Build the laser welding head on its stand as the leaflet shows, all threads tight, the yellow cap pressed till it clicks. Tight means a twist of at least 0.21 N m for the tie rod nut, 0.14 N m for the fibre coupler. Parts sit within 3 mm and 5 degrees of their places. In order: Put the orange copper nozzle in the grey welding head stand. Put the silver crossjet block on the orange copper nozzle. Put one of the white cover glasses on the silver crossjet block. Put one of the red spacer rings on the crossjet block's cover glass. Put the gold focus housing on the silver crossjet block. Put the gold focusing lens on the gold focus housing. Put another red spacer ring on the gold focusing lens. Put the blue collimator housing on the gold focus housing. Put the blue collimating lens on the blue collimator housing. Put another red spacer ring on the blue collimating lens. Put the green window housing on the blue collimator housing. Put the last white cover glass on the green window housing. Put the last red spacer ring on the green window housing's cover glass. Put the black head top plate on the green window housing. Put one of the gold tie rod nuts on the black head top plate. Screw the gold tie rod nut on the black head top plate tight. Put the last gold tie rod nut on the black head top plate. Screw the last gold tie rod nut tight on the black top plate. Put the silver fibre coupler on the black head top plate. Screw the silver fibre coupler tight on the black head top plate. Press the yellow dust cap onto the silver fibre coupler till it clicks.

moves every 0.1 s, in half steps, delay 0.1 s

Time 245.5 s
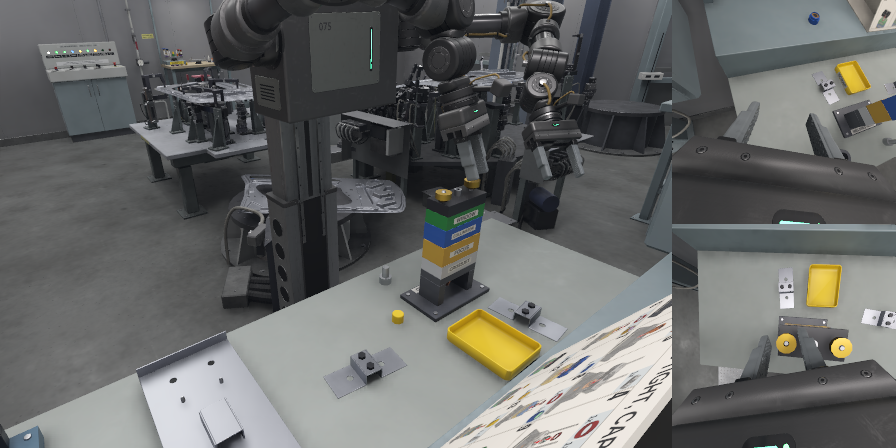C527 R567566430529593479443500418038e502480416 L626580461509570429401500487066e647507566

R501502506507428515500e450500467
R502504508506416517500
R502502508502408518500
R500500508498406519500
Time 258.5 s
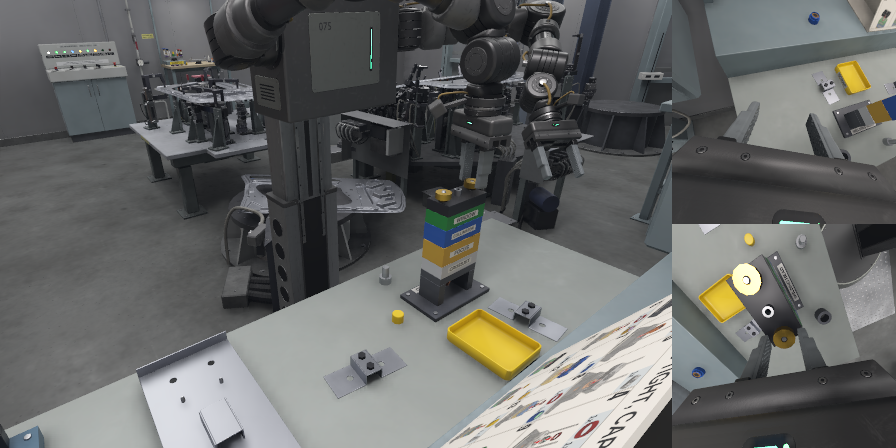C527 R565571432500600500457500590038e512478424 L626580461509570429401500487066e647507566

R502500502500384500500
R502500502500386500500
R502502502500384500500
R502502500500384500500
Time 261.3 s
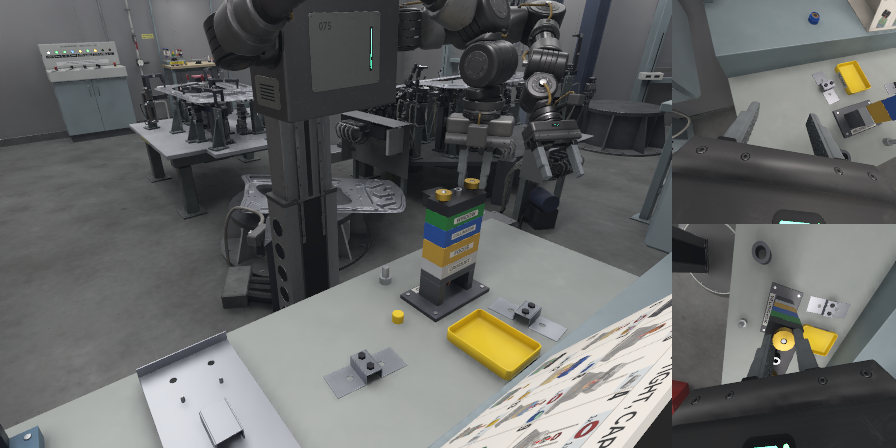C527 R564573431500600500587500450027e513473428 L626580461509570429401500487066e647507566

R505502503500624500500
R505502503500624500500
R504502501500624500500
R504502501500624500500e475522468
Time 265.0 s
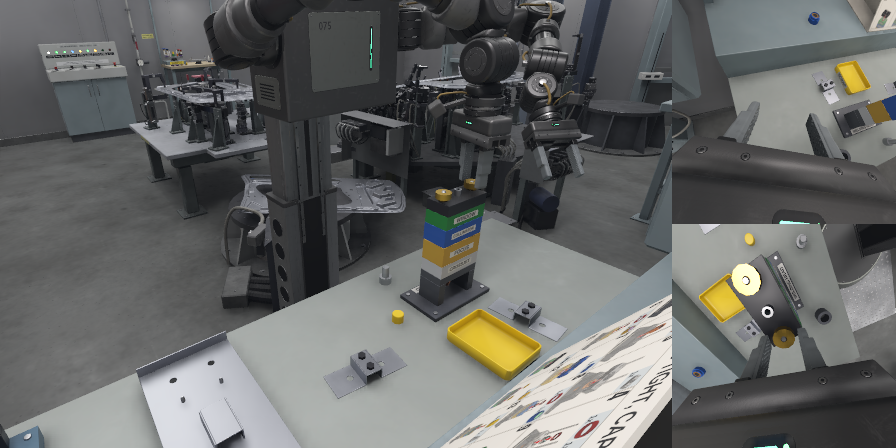C527 R565571432500600500457500590038e512478424 L626580461509570429401500487066e647507566

R502502500500384500500
R502502500500384500500
R502502502500386500500e484470501
R504500501500384500500e483478495
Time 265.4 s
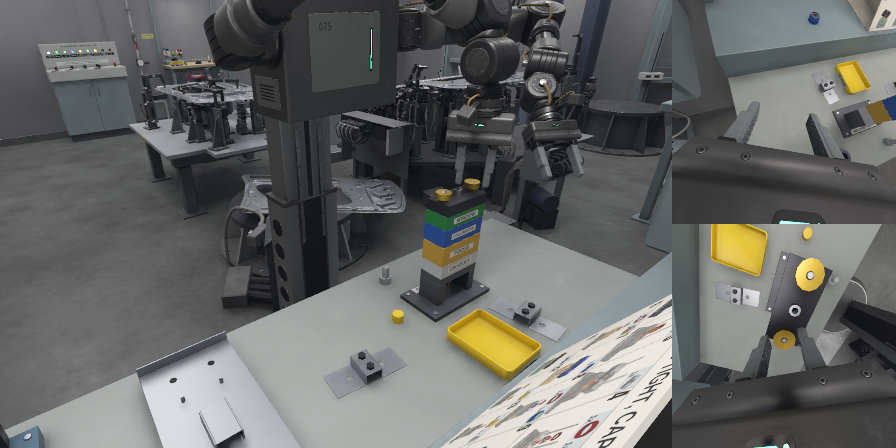C527 R565572432500600500404500528038e512473428 L626580461509570429401500487066e647507566

R502500502500386500500e481490486
R502502502500384500500e477496480
R502502500500384500500e477496480
R504502499500384500500
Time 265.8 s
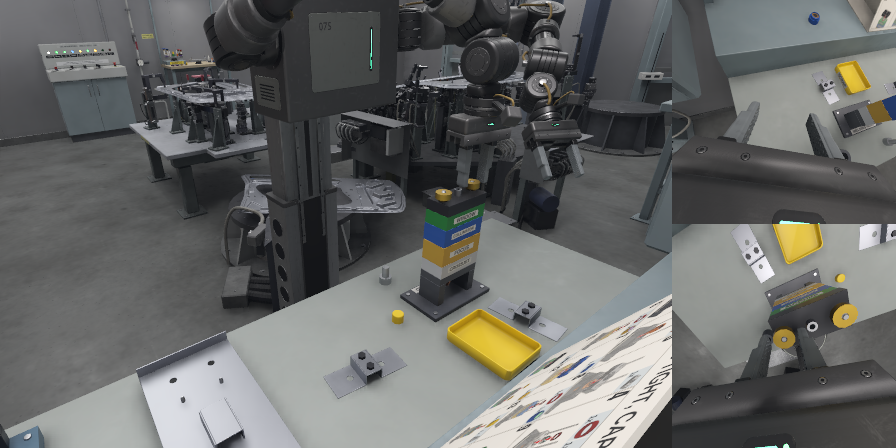C527 R565572432500600500415500447038e513471430 L626580461509570429401500487066e647507566

R504500501500384500500e479496480
R503502504500382500500e477500476
R502502502500384500500e477498478
R502502500500384500500e477496480
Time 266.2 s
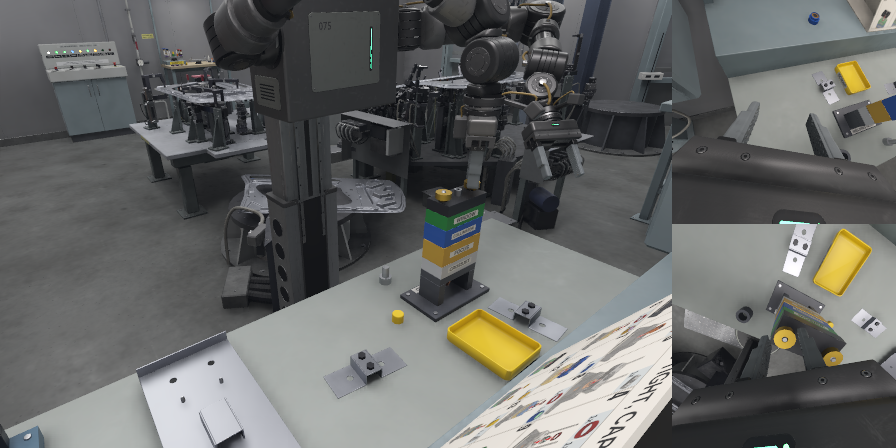C527 R565572432500600500484500401038e513470430 L626580461509570429401500487066e647507566

R502502500500384500500
R502502502500386500500e480496482
R505500503500384500500e479502478
R504504501500384500500
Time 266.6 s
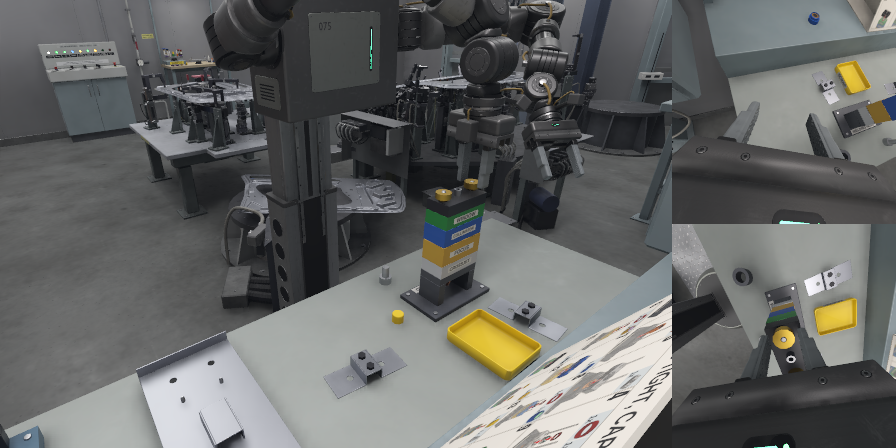C527 R565571432500600500563500422038e513470430 L626580461509570429401500487066e647507566

R502508498500384500500e479500480
R502510500500382500500e482498481
R502512502500390502478
R502506502500432500500
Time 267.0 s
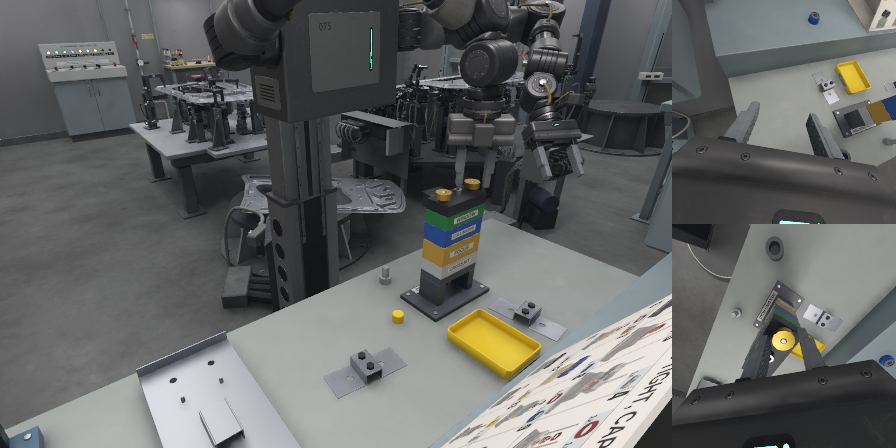C527 R565573432500600500600500496038e513470430 L626580461509570429401500487066e647507566

R502504502500474500500
hold
hold
hold
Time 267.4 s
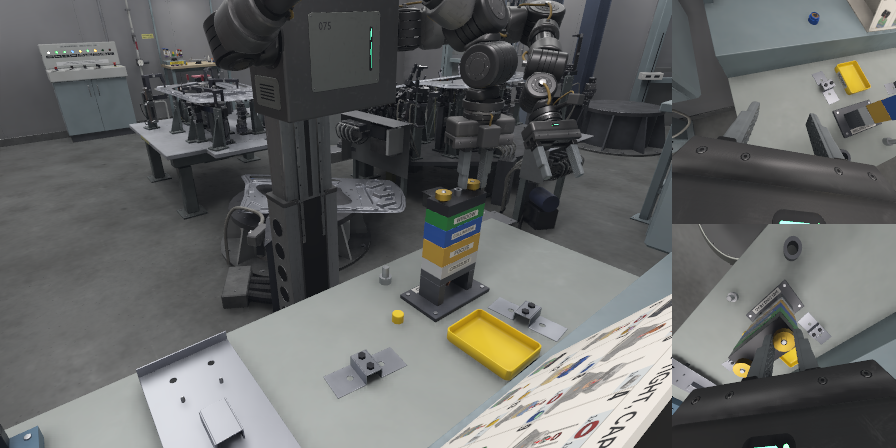C527 R565573432500600500599500516027e514469431 L625580461509570429401500487066e647507566

R504502499500510500500
R504502499500550500500
R504502499498596500500
R504502499500618500500
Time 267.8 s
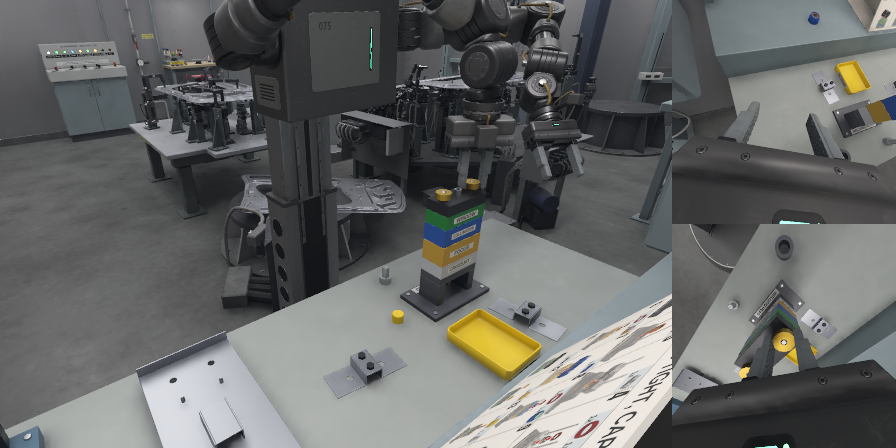C527 R565573432500600500598500481027e513471429 L626580461509570429401500487066e647507566

R504502499500622500500
R504502499500622500500
R504502499500622500500
R504502499500624500500
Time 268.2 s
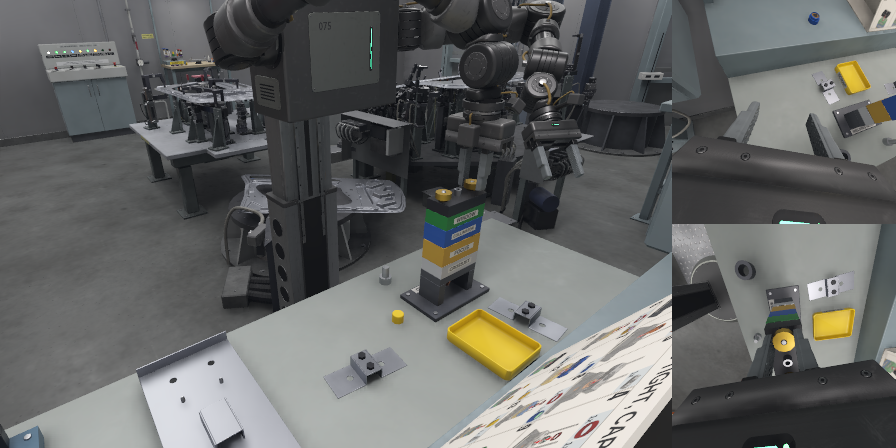C527 R565573432500600500556500417027e512476426 L626580461509570429401500487066e647507566

R504502499500622500500
R504502501500624500500e477524470
R504502501500622500500
R504502501500622500500e477510476
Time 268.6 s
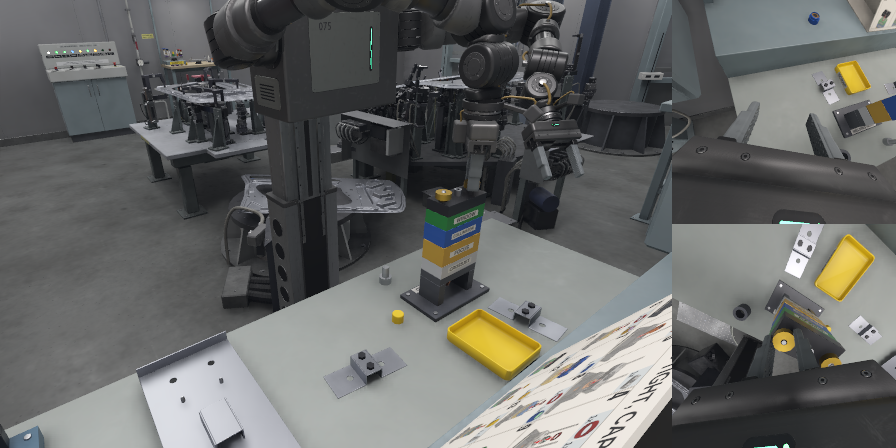C527 R565573432500600500471500404027e512482423 L625580461509570429401500487066e647507566

R504502501500624500500e477504478
R504502501500624500500e478496482
R504502501500624500500
R504502501500622500500e477498480
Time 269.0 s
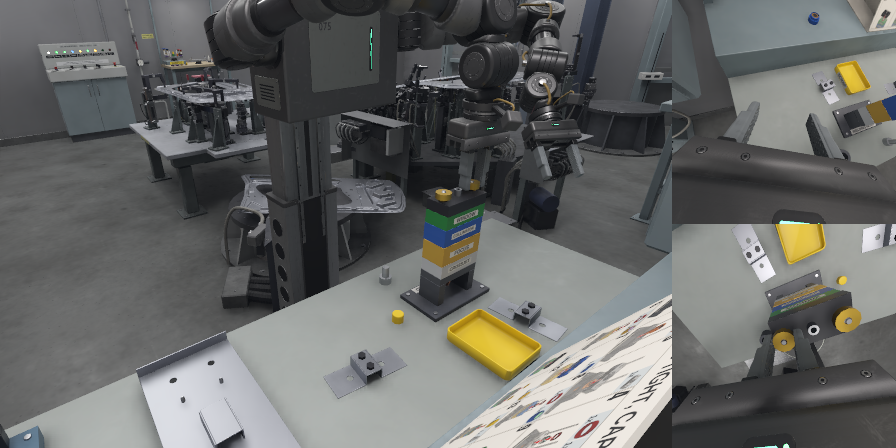C527 R565573432500600500407500463027e511483422 L625580461509570429401500487066e647507566

R504502501500622500500e478494482
R504502501500622500500e478496482
R504502501500624500500e478496482
R504502501500624500500e477498480
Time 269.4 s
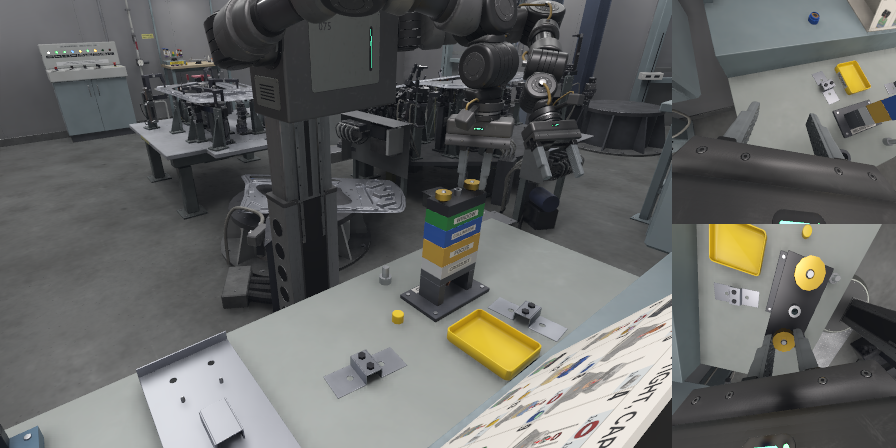C527 R565573432500600500419500559027e511483422 L625580461509570429401500487066e647507566

R502502502500624500500e477500480
R502502502500624500500e475500479
R502502502500622500500e477500480
R502502502500624500500e477504478
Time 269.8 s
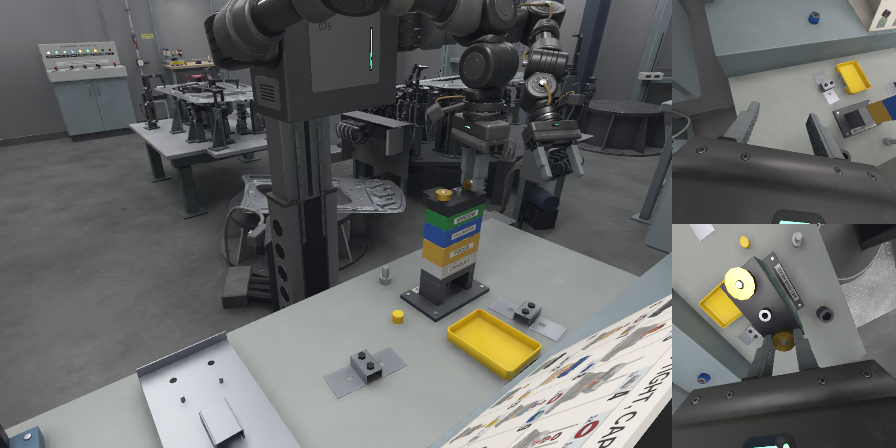C527 R565573432500600500485500599027e511483422 L626580461509570429401500487066e647507566

R502502502500616500500
R502502502500586500500
R502502502500550500500
R502502502500522500500
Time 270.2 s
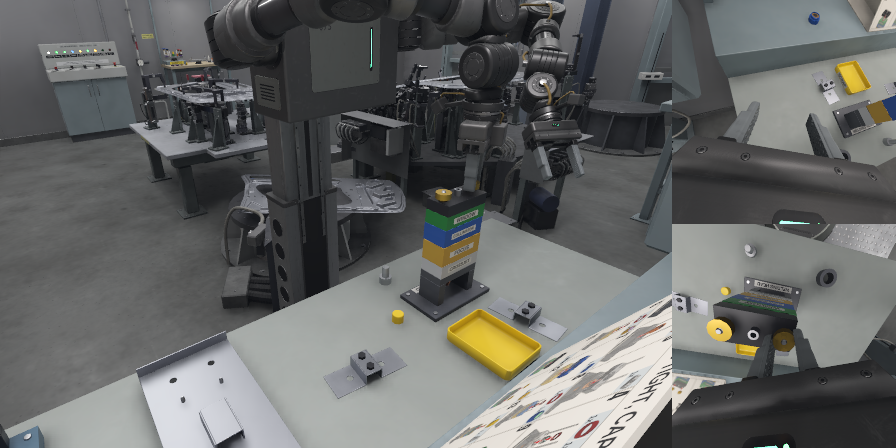C527 R565573432500600500554500584027e511486421 L626580461509570429401500487066e647507566

hold
hold
R502502502500500500514
R502502502500500500511
hold
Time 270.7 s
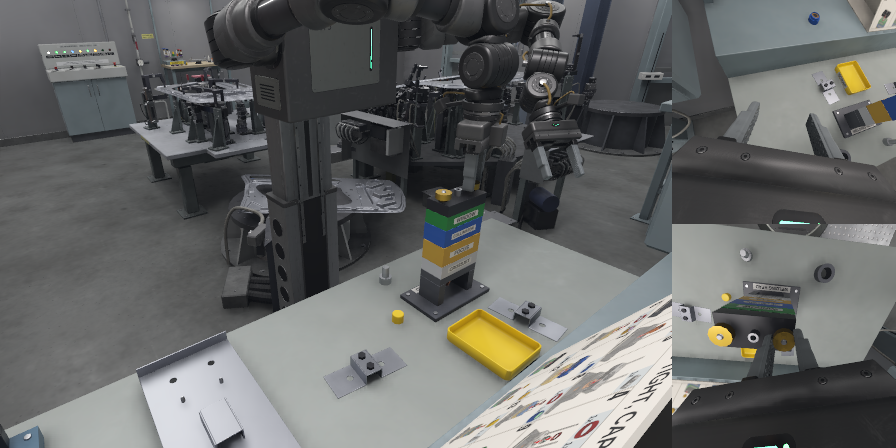C527 R565573432500600500559500581027e511487421 L626580461509570429401500487066e647507566

hold
R502502500500492500500
R502498502500454500500
R502494502500412500500e478470490
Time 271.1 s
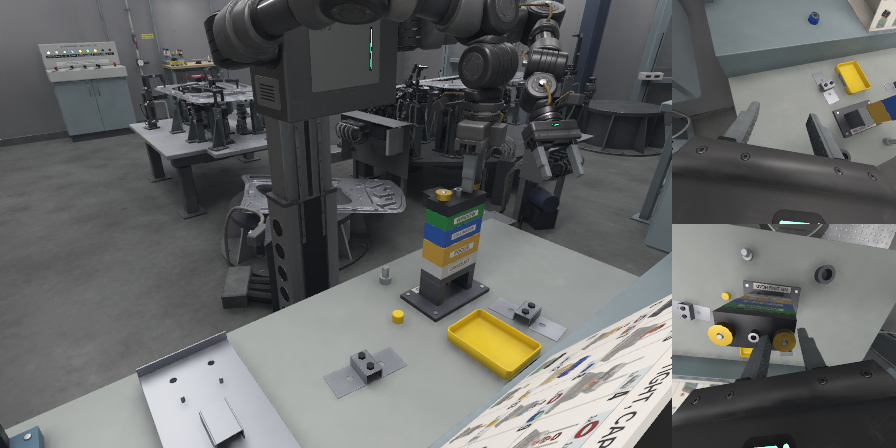C527 R564573432500600500554500584038e511487420 L626580461509570429401500487066e647507566

R502492502500388500500
R502494502500382500500
R502498502500384500500
R504500499500384500500e481466498
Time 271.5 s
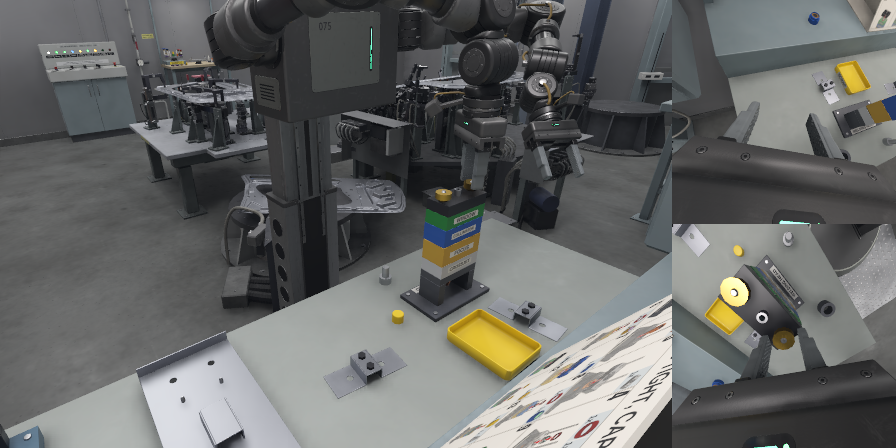C527 R564572432500600500477500597038e511481422 L626580461509570429401500487066e647507566

R504500499500386500500
R502500502498384500500
R502502502498384500500
R502502500500386500500
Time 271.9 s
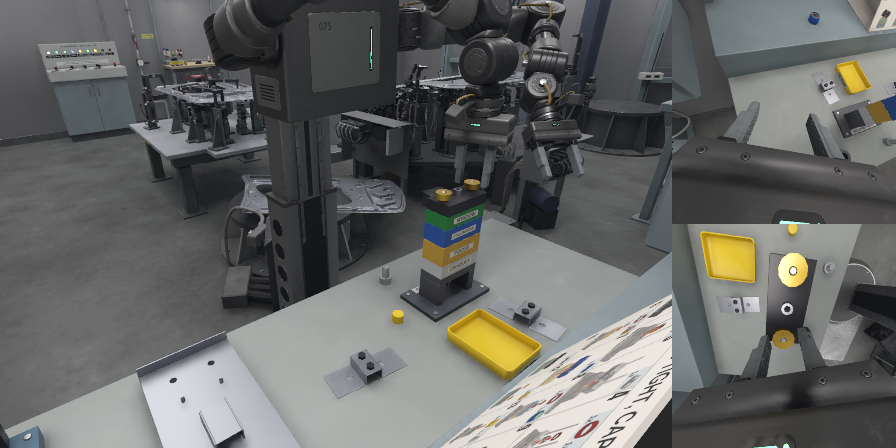C527 R564572432500600500412500548038e512475426 L626580461509570429401500487066e647507566

R502502500500384500500e484470501
R504502501500384500500e483476497
R504500501500384500500e481488490
R504500501500384500500e480496482
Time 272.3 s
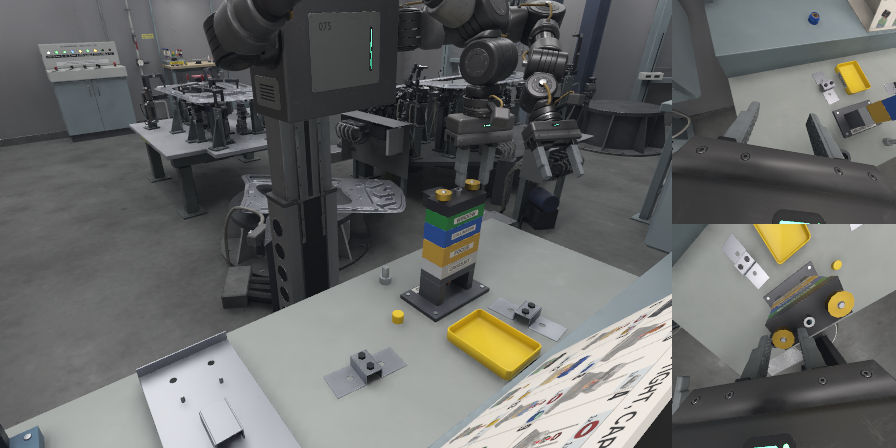C527 R564572432500600500406500465038e513471429 L625580461509570429401500487066e647507566

R502502502500384500500e479498480
R502502500500384500500e480496482
R502502500500384500500e480496482
R502500502500384500500e480496482
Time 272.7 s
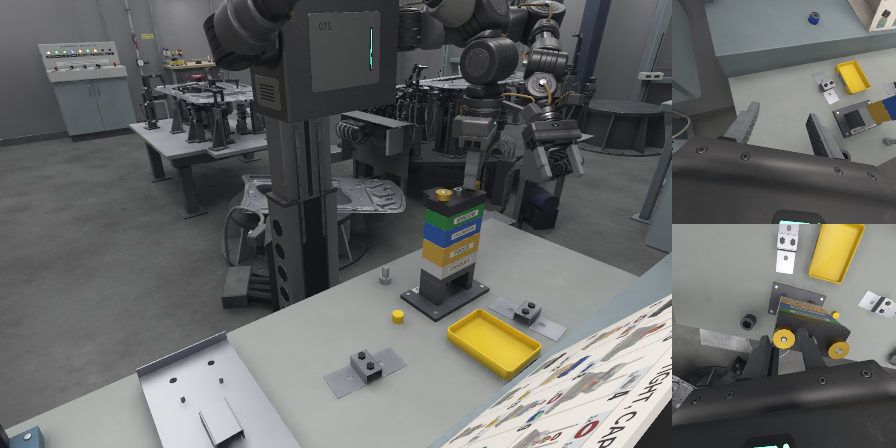C527 R564572432500600500463500407038e513470429 L626580461509570429401500487066e647507566

R502502502500384500500e479498480
R504502501500384500500e479498480
R504502499500384500500
R502502500500384500500e478494482
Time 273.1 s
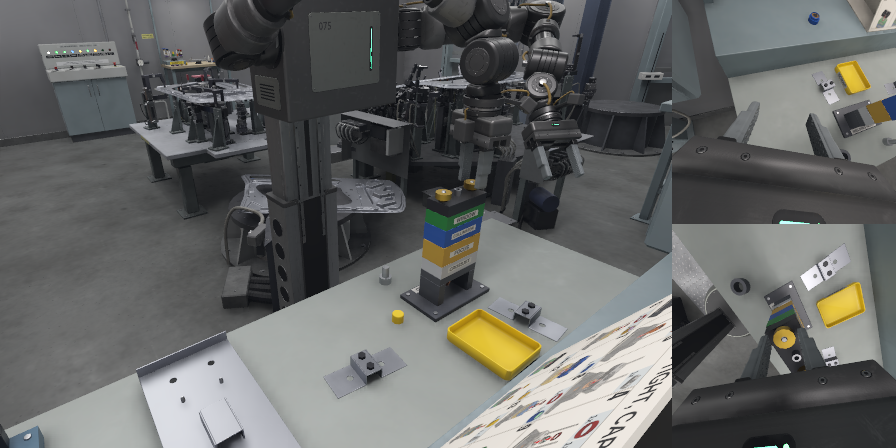C527 R565572432500600500545500411038e513470429 L626580461509570429401500487066e647507566

R502504502500384500500e477502476
R502506502500384500500e479502478
R504510499500386500500e481504477
R502512502500392500478e484502483
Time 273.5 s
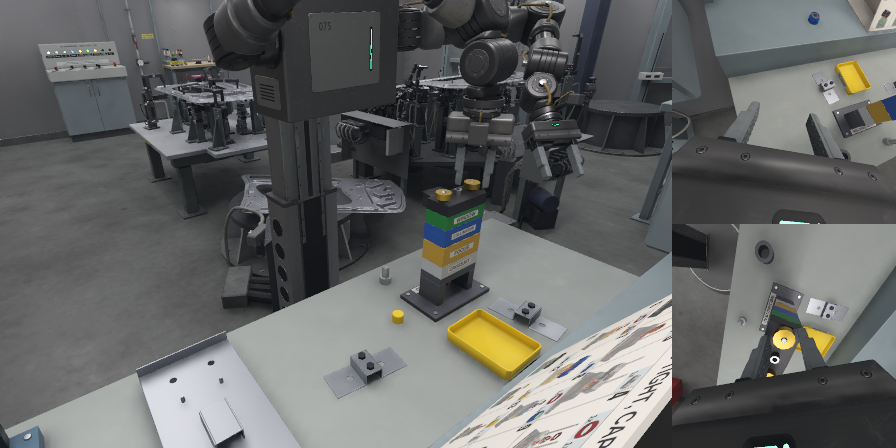C527 R564572432500600500597500475038e513471429 L625580461509570429401500487066e647507566

R502510502500432500500e483496485
R502504502500472500500e483494485
hold
hold
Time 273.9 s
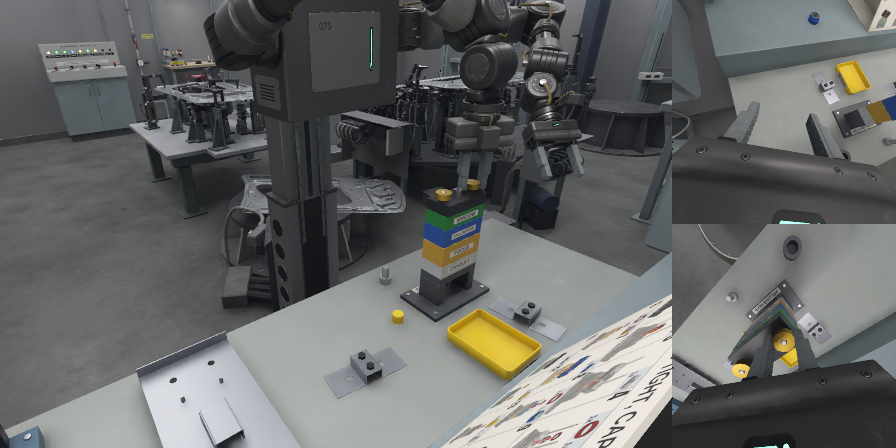C527 R565574432500600500599500516028e513471430 L626580461509570429401500487066e647507566

hold
R502500502500510500500
R502500502500550500500
R502500502500596500500
R502500502500618500500
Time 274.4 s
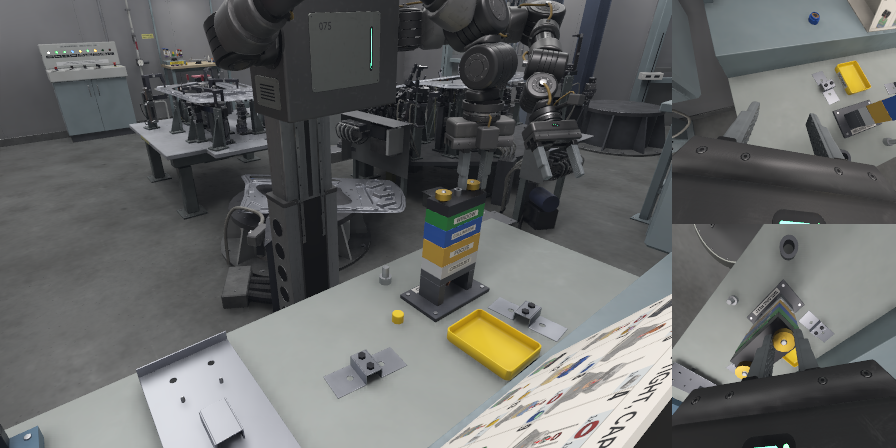C527 R565574432500600500600500493027e513473428 L626580461509570429401500487066e647507566

R502500502500624500500
R502500502500624500500
R502500502500622500500
R502500502500622500500
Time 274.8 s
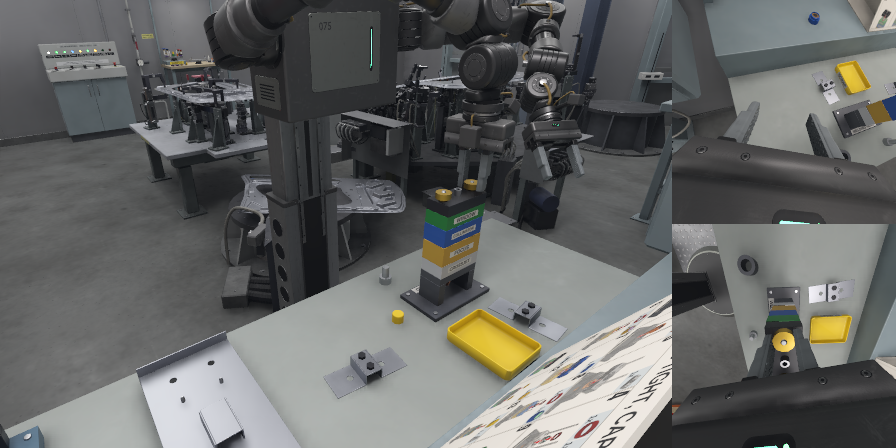C527 R564574432500600500565500424027e512478425 L626580461509570429401500487066e647507566

R502500502500624500500
R502500502500624500500
R502500502500622500500e477506478
R502500500500622500500
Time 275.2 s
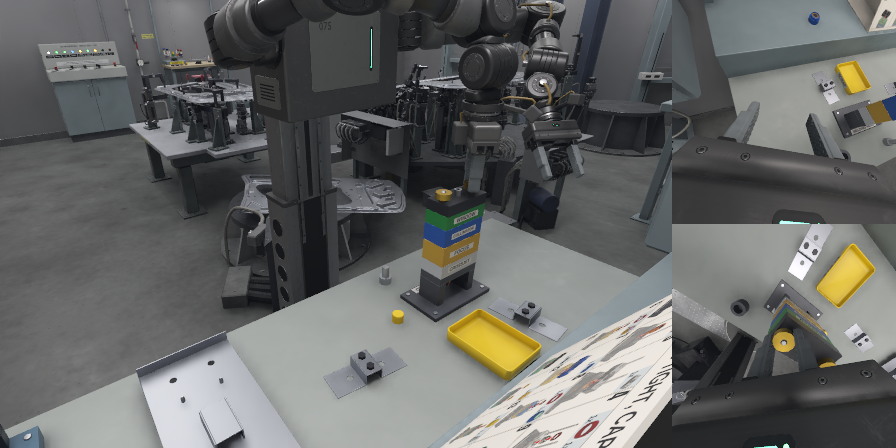C527 R564574432500600500471500404027e511484422 L626580461509570429401500487066e647507566

R502500500500624500500e476494481
R502500500500624500500e477498480
R502502500500624500500e478494482
R502500500500624500500e478496482
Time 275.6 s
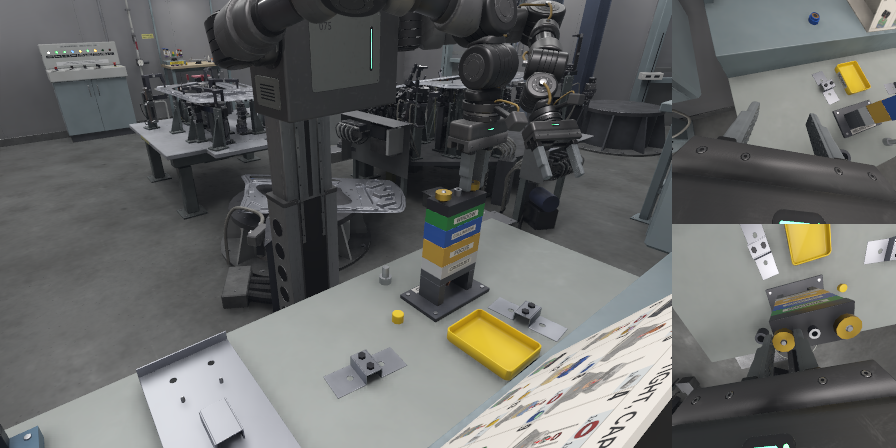C527 R564574432500600500412500453027e511484422 L626580461509570429401500487066e647507566

R502500500500622500500e478496482
R502500500500622500500e477500480
R502500500500622500500e477500480
R502500500500622500500e478496482
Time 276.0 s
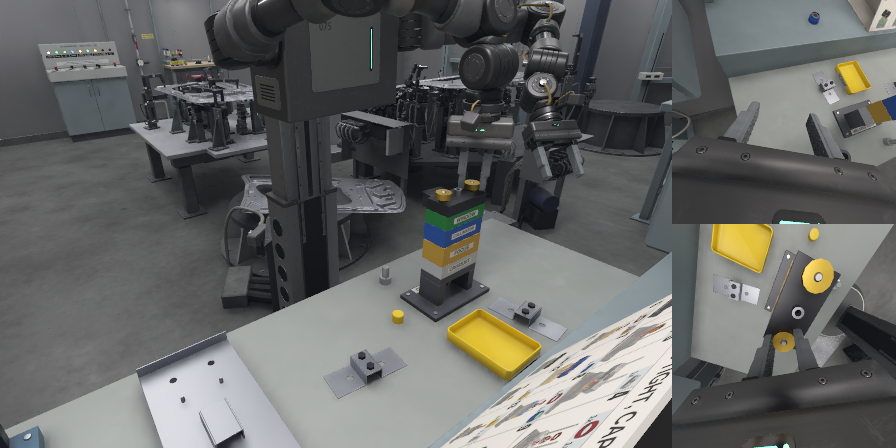C527 R565574432500600500408500540027e511484422 L626580461509570429401500487066e647507566

R502500500500624500500e477498480
R502500500500626500500e477498480
R502500500500620500500e479504480
R502500500500588500500
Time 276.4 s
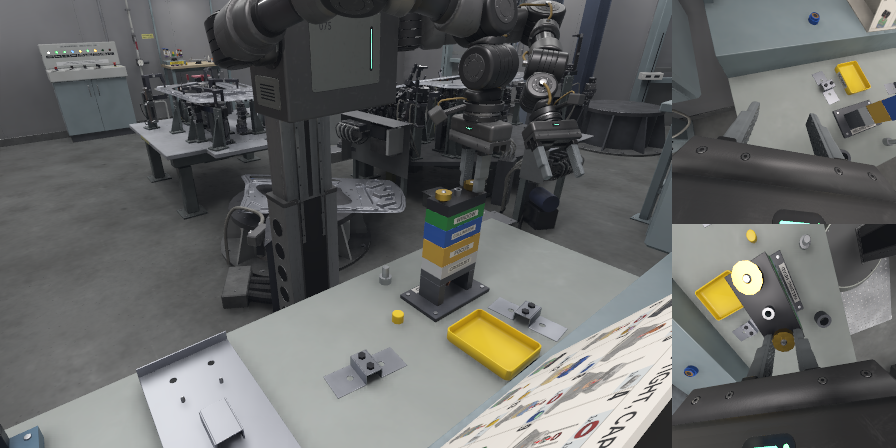C527 R565574432500600500472500596028e511484422 L626580461509570429401500487066e647507566

R502502500500550500500e478496482
hold
R502502500500506502500
hold
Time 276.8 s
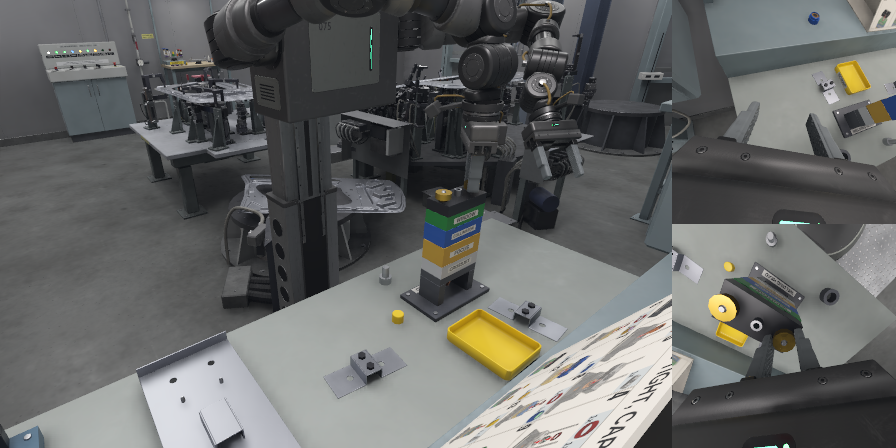C527 R564574432500600500515500599029e511484422 L626580461509570429401500487066e647507566

hold
R504502499500500500515
R504502499500500500509
hold
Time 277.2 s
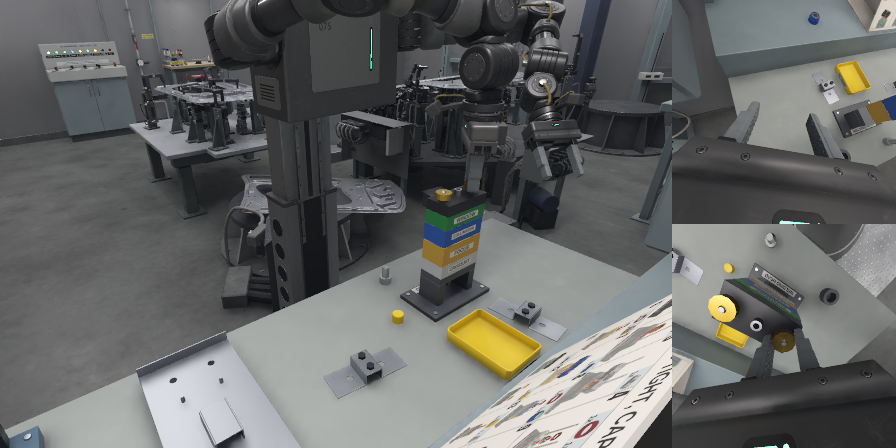C527 R564574432500600500516500599034e511484422 L626580461509570429401500487066e647507566

hold
hold
hold
hold
R499482504500496500500
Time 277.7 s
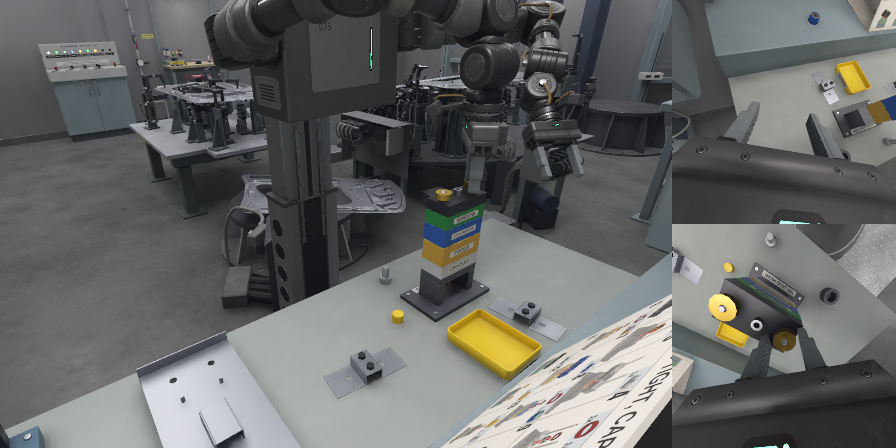C527 R565574432500600500516500599038e512484422 L626580461509570429401500487066e647507566

R495464507500490500505
R491464516498474500500
R485480526498456500500
R479488535500438500500
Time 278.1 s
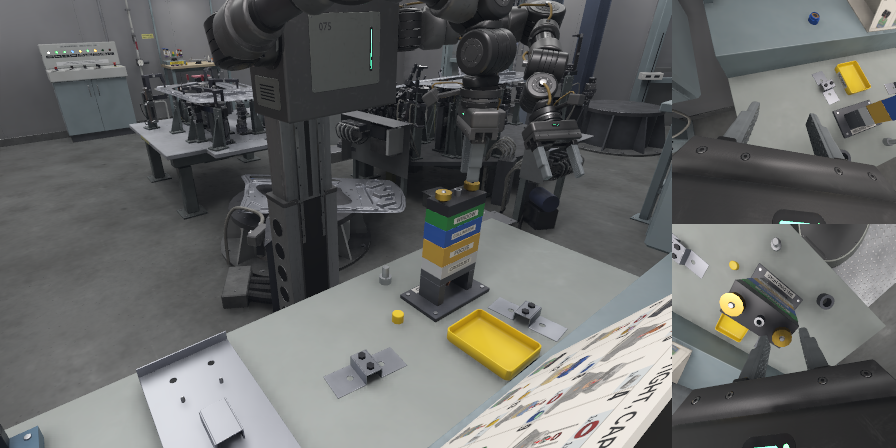C527 R563568434500600500502500600043e510480422 L625580461509570429401500487066e647507566

R469492539500424500497e459470480
R461494539500414502500e457468480
R454496534500410502500e452470477
R451498529502408502500e450474474
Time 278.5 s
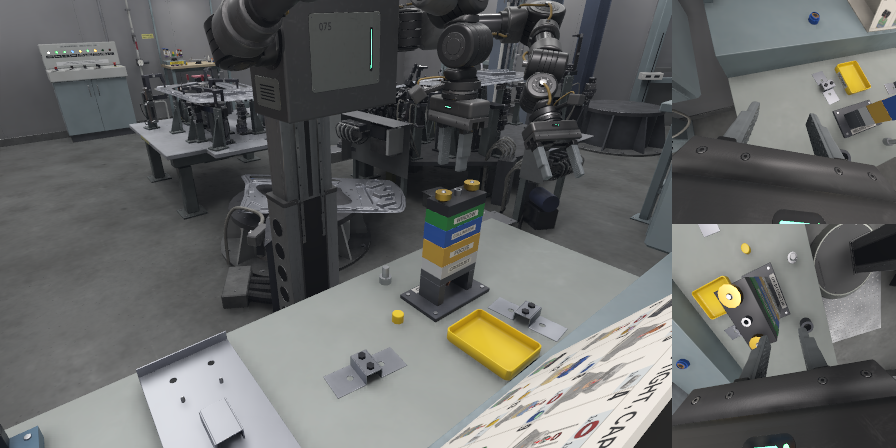C527 R554566442500600499441501581040e505472422 L626580461509570429401500487066e647507566

R450500523502408502500
R448502515500410500500
R447508511500410500500
R450514506500408502500
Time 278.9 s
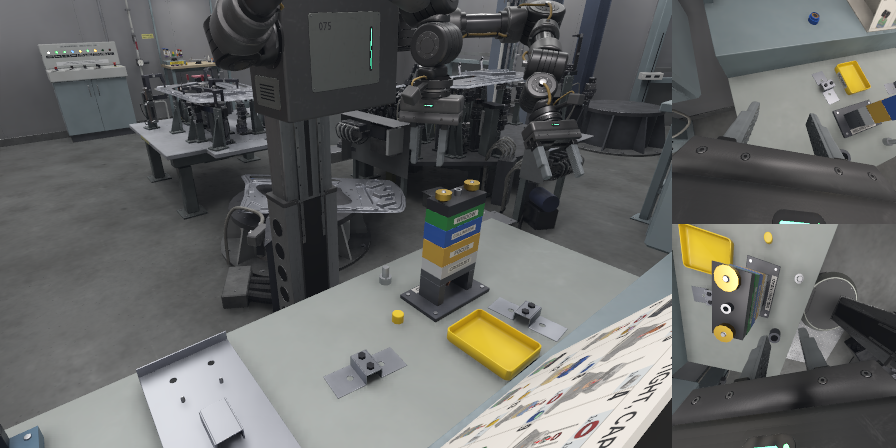C527 R544566445500600500406500535040e501469420 L626580461509570429401500487066e647507566

R456520503500408502500e453496471
R465528499500408500500e460504474
R473536497500408500500e463514471
R479544496500408500500e472524471
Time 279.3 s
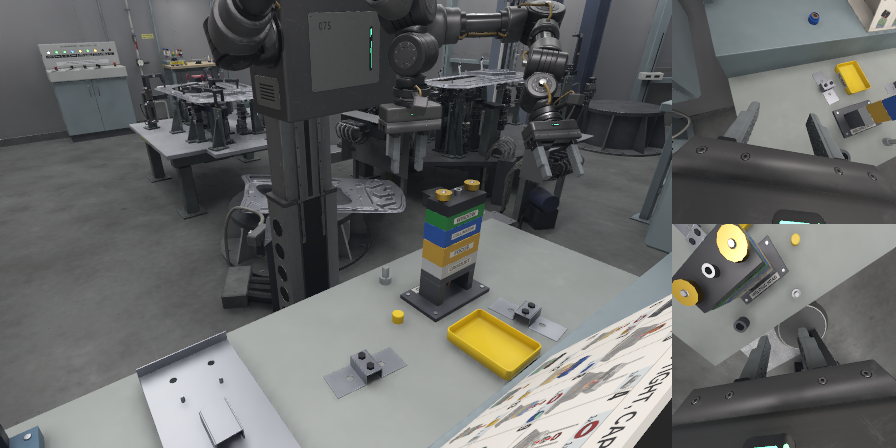C527 R535570445500600500405500468040e496468417 L625580461509570429401500487066e647507566

R482548493500408502500
R486552491500408502500
R488556490500408500500
R490560490500408500500e480542472
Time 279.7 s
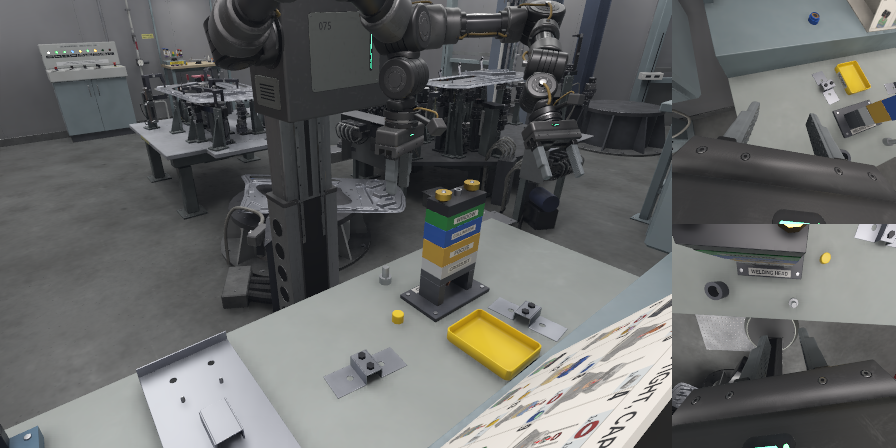C527 R531580444499600500446500416040e496474414 L626580461509570429401500487066e647507566

R492562491500408500500e483540475
R496562491500408500500e485542477
R494564491500408500500e475558466
R494562491500408500500e473566467
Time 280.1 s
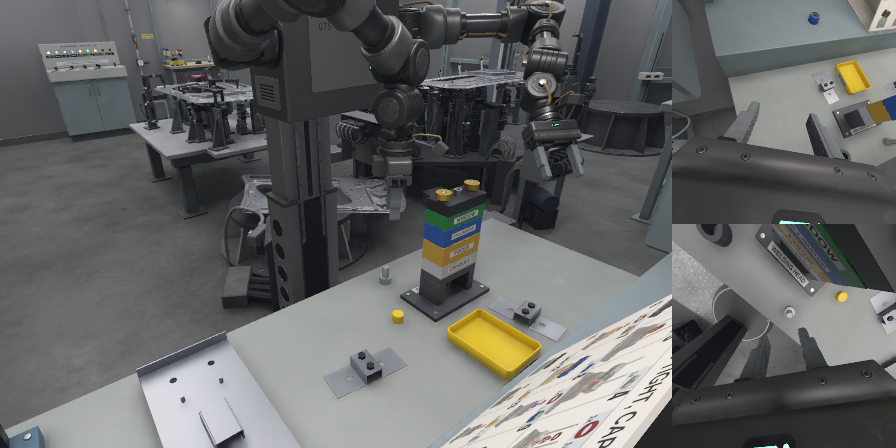C527 R529593441499600500510500400040e498483412 L625580461509570429401500487066e647507566

R494564489500408500500e464574463
R496562489500408498500e460570465
R496562489500408498500e466564474
R494558491500414500500e465562477
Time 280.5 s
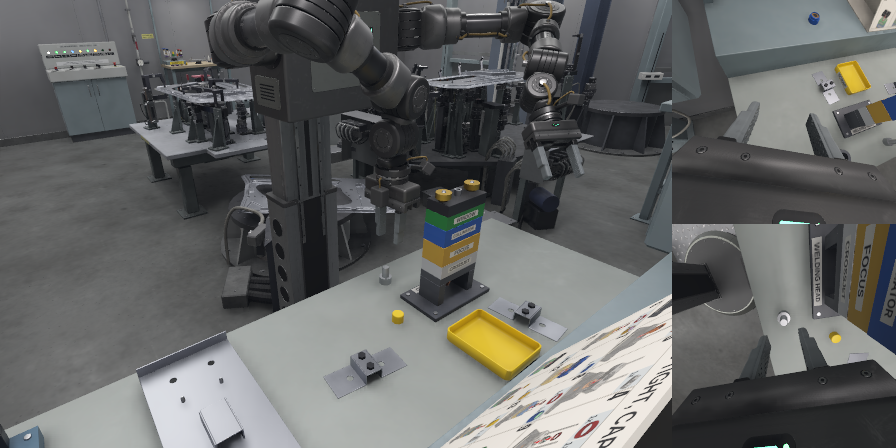C527 R527606439500600500570500428040e496498407 L625580461509570429401500487066e647507566

R494554493500420500500e467554478
R496542493500438500500e470536482
R499530494500456500500e468528484
R500518498500476500500e466530485
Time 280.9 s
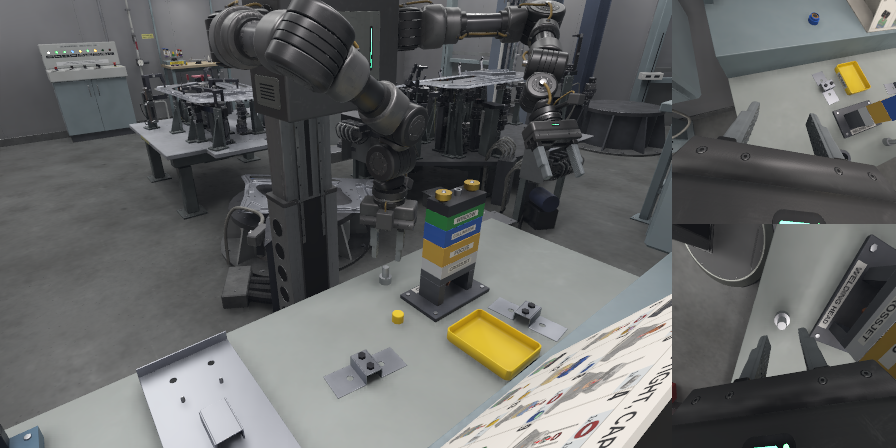C527 R526616437500600500596500472040e495508406 L626580461509570429401500487066e647507566

Re466522485
R502502502500498500500
R502502502
hold
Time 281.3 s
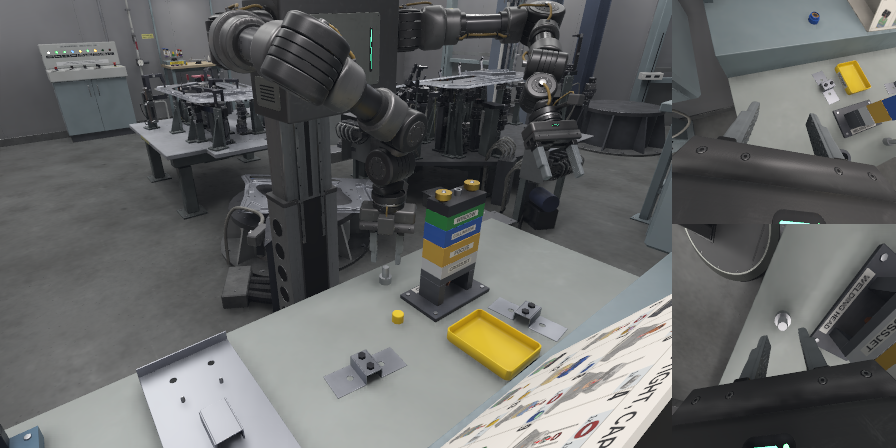C527 R525618437500600500598500479040e493512405 L625580461509570429401500487066e647507566

hold
R502520510
R503538516
R503546514
R504540507
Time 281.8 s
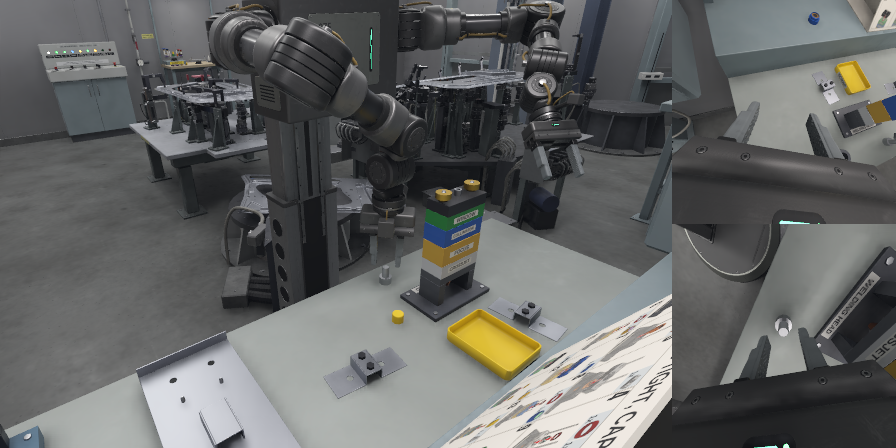C527 R526621438500600500598501479040e494515406 L625580461509570429401500487066e647507566

R503526504
R502512502
hold
hold
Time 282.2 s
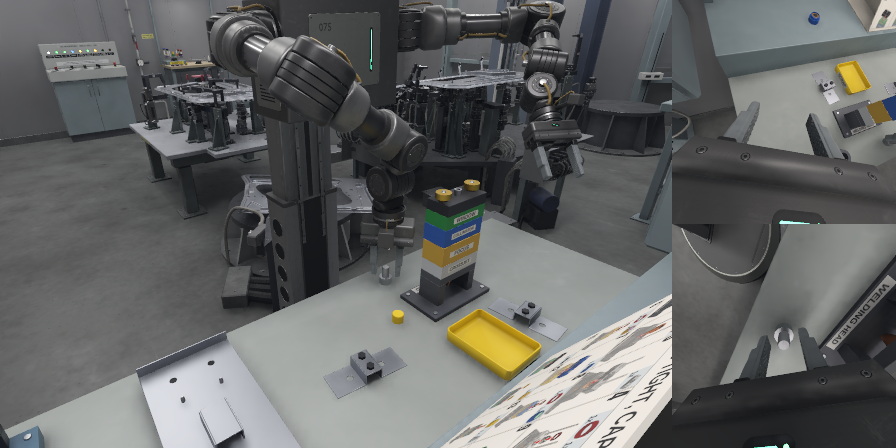C527 R526627439500600500598500479040e495520407 L626580461509570429401500487066e647507566

R502500502498500500467
hold
R502502502500500500500
hold
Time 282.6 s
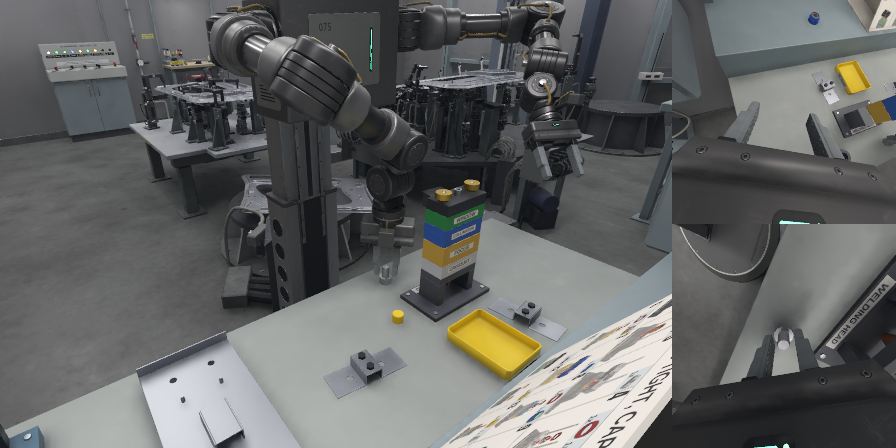C527 R526627439500600500598500479021e495520407 L626580461509570429401500487066e647507566

hold
hold
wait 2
R500488502
R497470505
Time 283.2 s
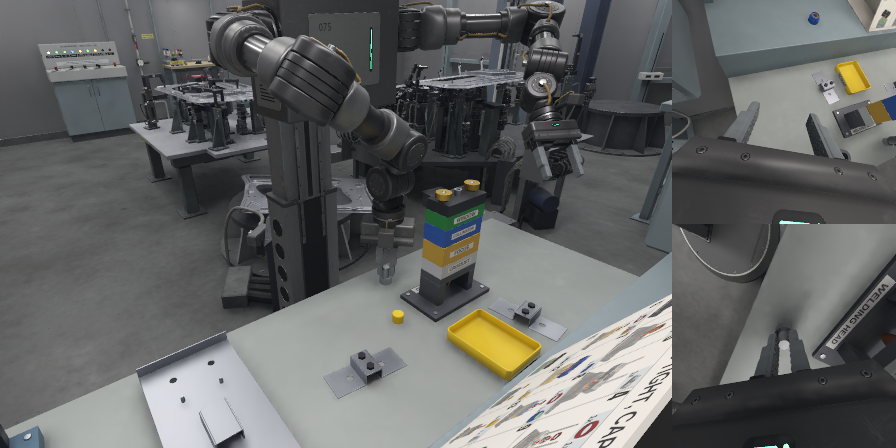C527 R526627439500600500598500479015e495520407 L626580461509570429401500487066e647507566

R494456511
R490452519500500500500
R490460519
R493474516
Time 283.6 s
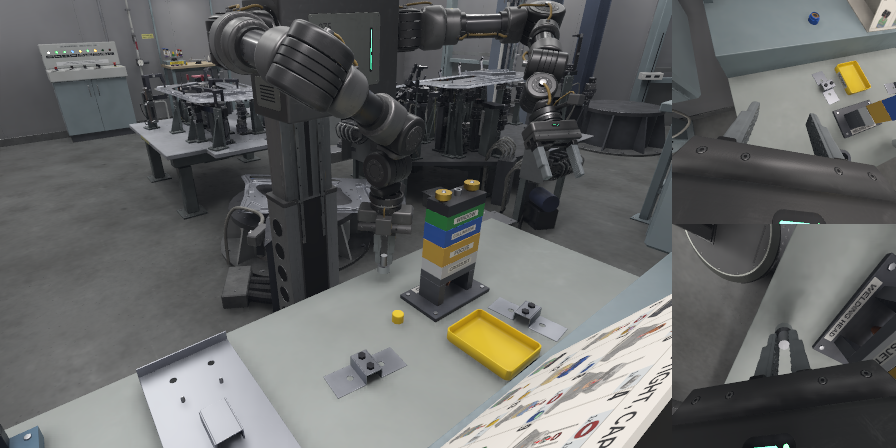C527 R524619441500600500598500479015e494514406 L626580461509570429401500487066e647507566

R498490509
R501498504
hold
hold
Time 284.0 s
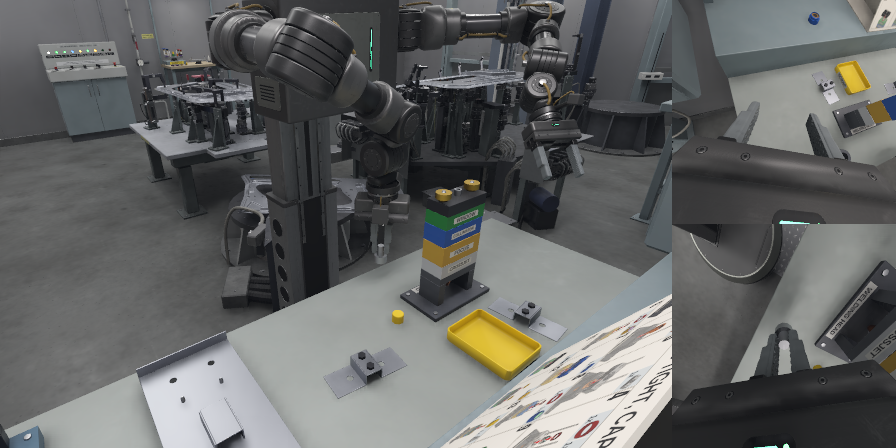C527 R523615442500600500598500479015e495511406 L626580461509570429401500487066e647507566

R506480509
R513454514500498500500
R522428516
R528412517e495422503
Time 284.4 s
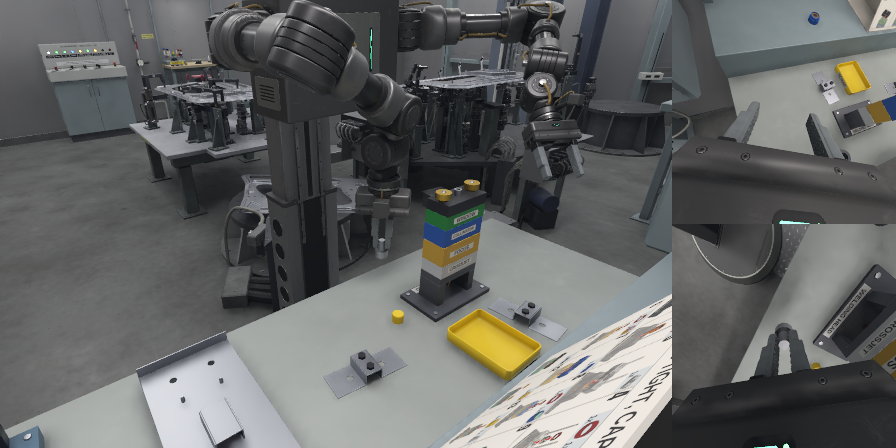C527 R524610444500600500598500479015e495507406 L625580461509570429401500487066e647507566

R537400511500498500500
R545398501
R549402490500498502500
R553402481
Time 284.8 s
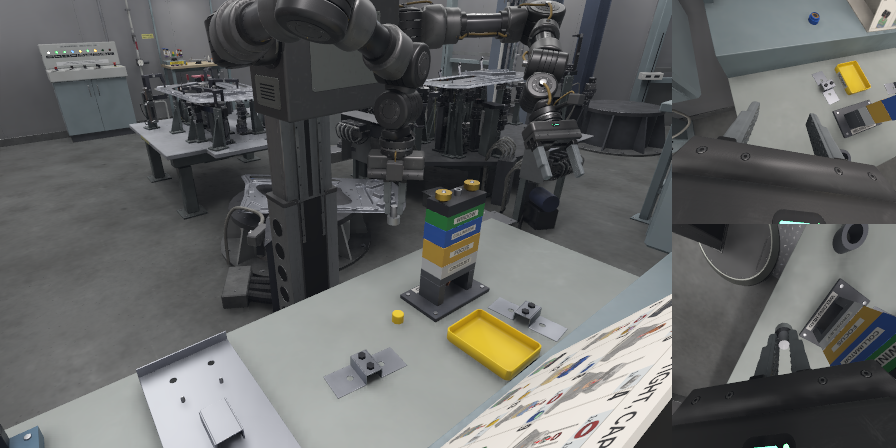C527 R531590445500600500598500481015e498490410 L626580461509570429401500487066e647507566

R558404474500498500500
R562410467
R563424458500498500500
R564440452
